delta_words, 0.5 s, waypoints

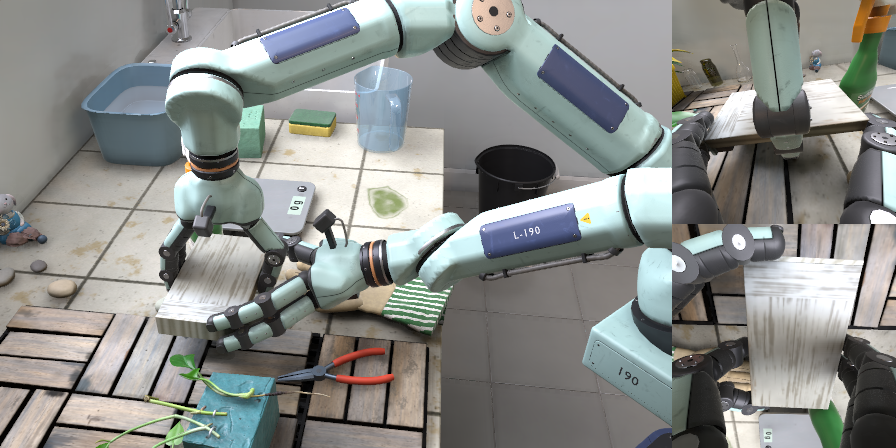R -150 602 732, 0 100 1, -99 0 17, 105, tips 0 -52 177, 15 75 180, -15 76 180. L -127 606 723, -94 31 15, 18 6 98, 152, tips 0 105 168, 15 -100 172, -15 -106 169. Camera 694, 0 57 82, 100 0 0

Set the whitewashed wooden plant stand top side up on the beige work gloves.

R right 55 up 12 away 2 tipaway 1 cw 18 tipright 2 close 15t500507499i500489501m500487502 L right 48 up 11 near 2 tipaway 1 cw 18 tipright 1t500494504i500503501m500507503
